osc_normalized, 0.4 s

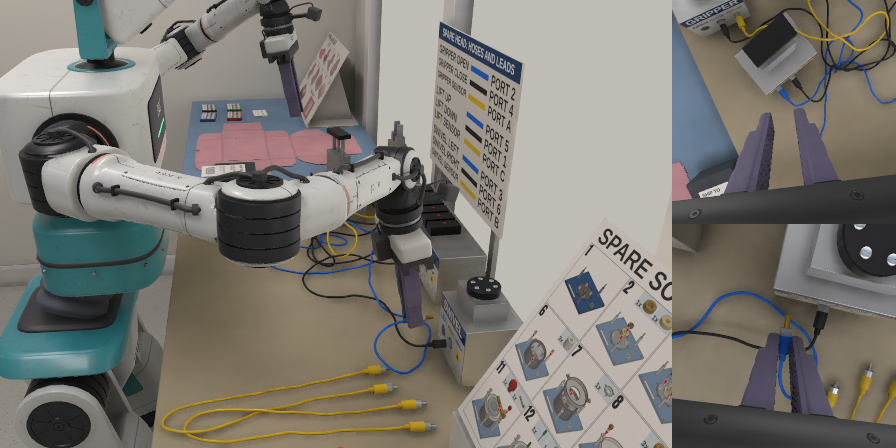R 532 -215 913, 17 1 -99, 8 -100 1, 12. L 405 349 1100, 18 -5 -98, -24 -97 0, 23. Base. Camera 270 -1067 1497, 14 89 -43, 99 -15 1

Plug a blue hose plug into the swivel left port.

[0.023, 0.000, -0.026, 0.000, 0.000, -0.057, 1.00, 0.000, 0.000, 0.000, 0.000, 0.000, 0.000, 0.64, 0.000, 0.000, 0.000]
